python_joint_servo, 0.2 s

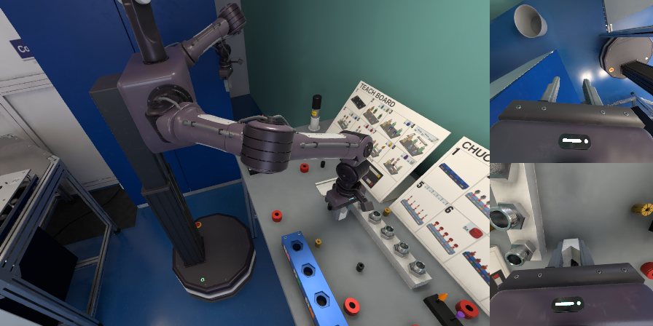R joints 100 52 -126 78 -63 11 19, 527 -395 30, 0 0 -100, -99 -13 0, 27. L joints 115 3 106 108 65 18 -48, 323 532 143, -1 0 -100, -43 -90 0, 46. Torso joints 792. Base. Camera 180 -795 707, 10 74 -66, 97 -22 -11
right.servo_j([1.743, 0.912, -2.198, 1.355, -1.107, 0.199, 0.325])
right.gripper.move(0.027)
left.servo_j([1.999, 0.061, 1.857, 1.887, 1.138, 0.317, -0.833])
left.gripper.move(0.046)
torso.move(0.792)
base.move(0.000, 0.000, 0.000)

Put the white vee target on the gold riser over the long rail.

right.servo_j([1.803, 0.932, -2.182, 1.385, -1.174, 0.206, 0.321])
right.gripper.move(0.000)
